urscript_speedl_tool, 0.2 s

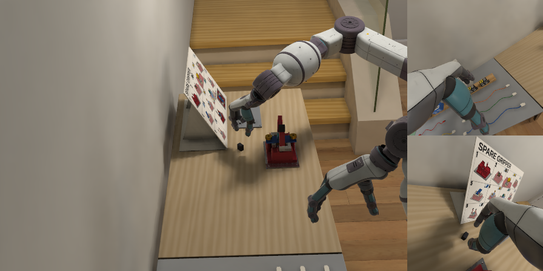R 70 1158 1813, 1 100 -1, -68 1 73, 21, tips 21 29 153, 23 87 155, 9 54 92. L 278 908 1030, 0 100 0, 100 0 -2, 119, tips 21 14 152, 30 -130 154, 6 -130 154. Base. Camera 1257, -4 54 84, 100 7 0

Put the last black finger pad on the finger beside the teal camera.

speedl(in_tool([0.013, 0.038, 0.115, -0.01, -0.02, 0.39]), a=5) # right
rq_move(210) # right
set_thumb([0.000, 0.000, 0.000]) # right
set_index([0.000, 0.000, 0.000]) # right
set_middle([0.000, 0.000, 0.000]) # right
speedl(in_tool([0.000, 0.000, 0.000, 0.00, 0.00, 0.00]), a=5) # left
rq_move(0) # left
set_thumb([0.000, 0.000, 0.000]) # left
set_index([0.000, 0.000, 0.000]) # left
set_middle([0.000, 0.000, 0.000]) # left
set_base([0.000, 0.000, 0.00])
